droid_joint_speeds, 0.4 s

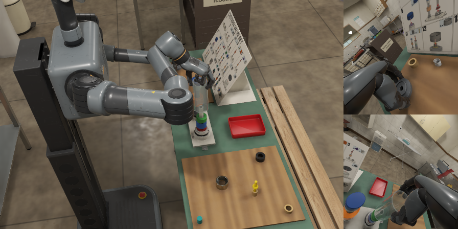R joints 83 47 -80 131 54 -102 120, 479 -11 306, 0 -1 -100, 93 -36 1, 50, tips 17 13 124, 27 80 125, 6 78 125, -14 43 57. L joints -13 38 -8 98 -3 -68 78, 448 498 21, 1 2 -100, -52 -86 -2, 49, tips 17 -14 124, 26 -79 125, 6 -80 124, -14 -43 56. Torso joints 777. Base. Camera 283 -1166 1310, 4 71 -70, 99 -14 -8

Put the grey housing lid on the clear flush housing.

[-0.08, -0.05, -0.12, -0.04, -0.15, 0.05, 0.05, 0.63, 0.000, 0.000, 0.000, 0.000, 0.000, 0.000, 0.000, 0.000, 0.000, 0.000, 0.000, 0.000, 0.00, 0.00, 0.00, 0.00, 0.00, 0.00, 0.00, 0.65, 0.000, 0.000, 0.000, 0.000, 0.000, 0.000, 0.000, 0.000, 0.000, 0.000, 0.000, 0.000, 0.000, 0.000, 0.000, 0.000]
